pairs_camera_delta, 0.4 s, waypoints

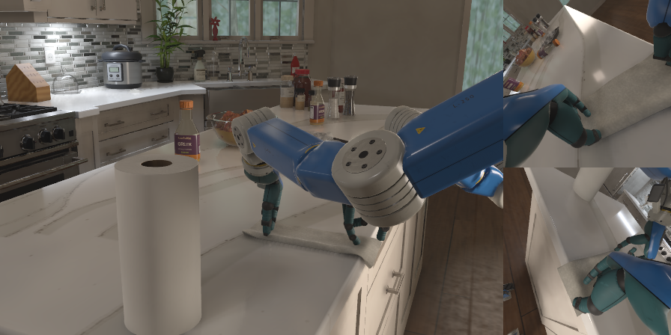R 225 133 1002, 16 95 27, -98 18 -5, 19, tips 15 23 124, 15 70 125, 7 44 74. L 36 119 1049, -5 99 10, -21 8 -97, 19, tips 15 -24 124, 15 -70 126, 6 -44 74. Base. Camera 402, 1 -97 -25

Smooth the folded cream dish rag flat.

R: position x=+0 y=+0 z=-1 rotation rx=+0.0 ry=+0.2 rz=+1.1 grip=+5 thumb thumb_x=+0 thumb_y=-4 thumb_z=+0 index index_x=+0 index_y=+7 index_z=+0 middle middle_x=+0 middle_y=+0 middle_z=-1 | L: position x=+1 y=-1 z=-2 rotation rx=-0.4 ry=+0.4 rz=-0.3 grip=+6 thumb thumb_x=+0 thumb_y=+4 thumb_z=+0 index index_x=+0 index_y=-10 index_z=+0 middle middle_x=+0 middle_y=+0 middle_z=-1 | base forward=+0 left=+0 turn_left=+0.0
